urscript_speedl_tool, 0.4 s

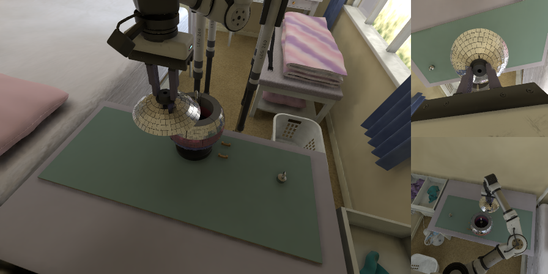R -71 259 343, -1 100 0, -97 -1 26, 29. Base. Camera 604, 5 76 64, 100 -7 0

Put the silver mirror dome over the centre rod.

speedl(in_tool([-0.150, -0.045, -0.018, 0.00, 0.00, 0.00]), a=5)
rq_move(255)
set_base([0.000, 0.000, 0.000])
